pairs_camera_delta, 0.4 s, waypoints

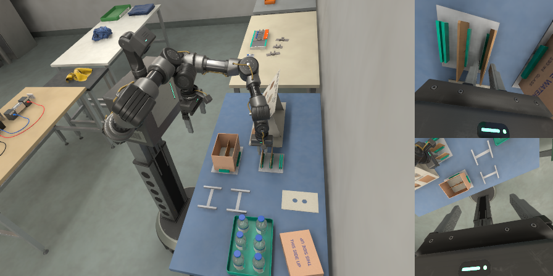R -42 -72 1131, 17 71 69, -40 69 -61, 110. L 304 81 1533, 17 71 69, -96 -5 29, 24. Base. Camera 1222, -17 -71 -69

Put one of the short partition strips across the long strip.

R: position x=+0 y=+0 z=+0 | L: position x=+0 y=+0 z=+0 rotation rx=+0.0 ry=-0.1 rz=+0.0 grip=-21
